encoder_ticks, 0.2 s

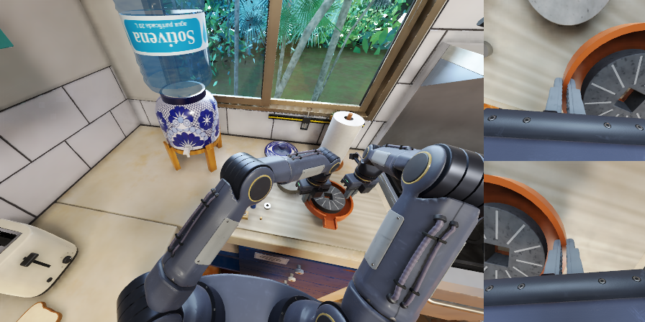R joints 0 35 -28 83 -4 57 -35, 504 -390 93, 0 0 -100, 25 -97 0, 6. L joints -46 71 1 53 -15 72 67, 468 -212 90, 0 0 -100, 25 -97 0, 6. Torso joints 578. Base. Camera 56 6 695, 70 8 -71, 12 -99 0
2047,2451,1733,2994,2004,2694,1655,6,1530,2853,2056,2647,1873,2864,2808,6,578,0,0,2048

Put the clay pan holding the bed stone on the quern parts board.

2062,2459,1735,2997,2012,2679,1652,0,1523,2872,2057,2636,1873,2859,2811,0,579,0,0,2048
